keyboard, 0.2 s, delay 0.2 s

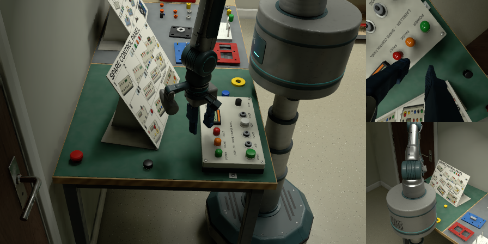R 68 815 948, 1 100 0, -87 1 -50, 39. Base. Camera 911, 3 64 77, 100 -4 0

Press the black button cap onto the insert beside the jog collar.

> a38 f6 s21
